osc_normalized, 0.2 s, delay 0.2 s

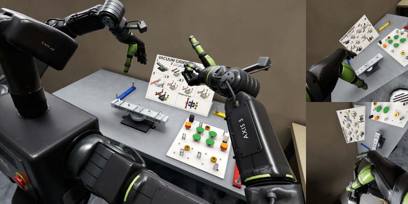R 399 -233 481, 40 82 41, 52 16 -84, 96, tips 15 -12 123, 24 105 124, 6 106 125, -10 40 67, -21 39 59. L 427 -3 376, 0 0 -100, -100 0 0, 96, tips 15 12 123, 21 -106 124, 4 -106 125, -13 -107 122, -28 -104 102. Base. Camera -152 -434 660, 73 43 -53, 54 -84 6

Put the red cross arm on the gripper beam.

[0.108, -0.160, 0.046, 0.627, 0.332, -0.063, -1.00, 0.000, 0.000, 0.000, 0.000, 0.000, 0.000, 0.000, 0.000, 0.000, 0.000, 0.000, 0.000, 0.000, 0.000, 0.000, 0.000, 0.000, 0.000, 0.000, 0.000, 0.000, -1.00, 0.000, 0.000, 0.000, 0.000, 0.000, 0.000, 0.000, 0.000, 0.000, 0.000, 0.000, 0.000, 0.000, 0.000, 0.000, 0.000, 0.000, 0.000]
